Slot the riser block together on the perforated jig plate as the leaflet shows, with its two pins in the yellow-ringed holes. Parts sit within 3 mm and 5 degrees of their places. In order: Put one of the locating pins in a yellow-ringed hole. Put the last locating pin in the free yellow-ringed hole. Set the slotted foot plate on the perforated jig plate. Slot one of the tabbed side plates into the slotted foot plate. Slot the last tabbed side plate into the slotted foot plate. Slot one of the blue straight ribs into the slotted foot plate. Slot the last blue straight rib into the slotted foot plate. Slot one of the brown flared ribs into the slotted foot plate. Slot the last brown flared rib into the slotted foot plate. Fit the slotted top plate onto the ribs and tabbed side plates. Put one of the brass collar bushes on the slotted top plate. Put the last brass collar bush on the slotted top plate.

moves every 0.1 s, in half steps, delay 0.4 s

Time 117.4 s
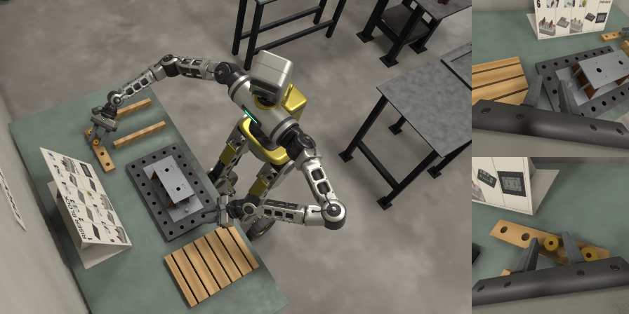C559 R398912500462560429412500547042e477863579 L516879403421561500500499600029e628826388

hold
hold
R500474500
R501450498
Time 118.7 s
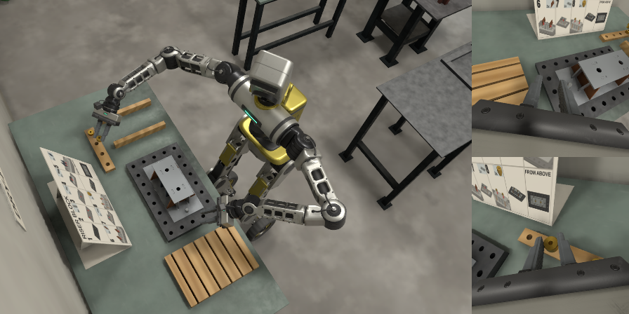C559 R407896495469560426408500539025e477855584 L516879403421561500500499600029e628826388

R593474438500470500500
R593476440500470500500
R593480440500470500500
R591484439498470499500
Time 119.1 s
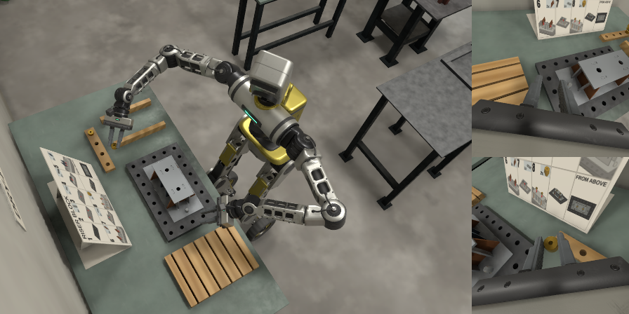C559 R426889482486560421402500518025e476854583 L516879403421561500500499600029e628826388

R593490438499470497500
R595492439500470500500
R594494440500470500500
R593496440500470500500
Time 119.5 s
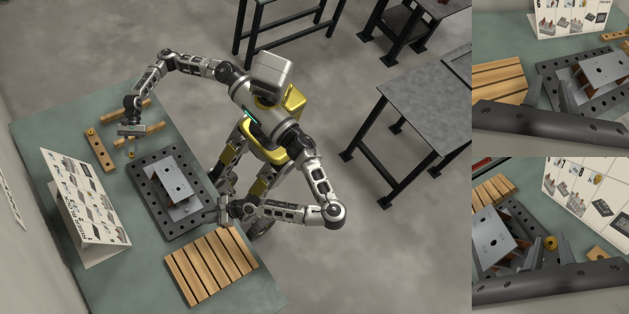C559 R446884469503560420400499496025e474856578 L516879403421561500500499600029e628826388

R592500442500470500500e489512435
R592500442500470500500
R588500446500472500500
R571502455500478500500
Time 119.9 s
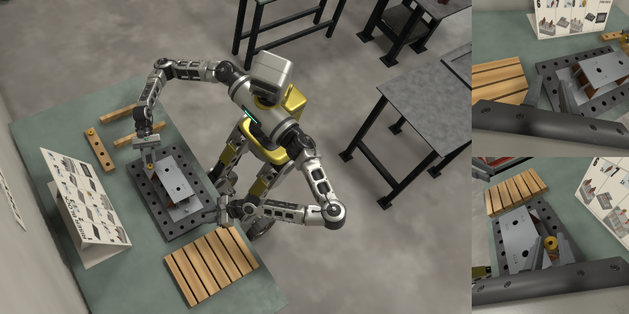C559 R466882455521560423404500473025e471860567 L516879403421561500499499600029e628826388

R552506467500484500500
R529516481498490499500
R512526492
R503520499
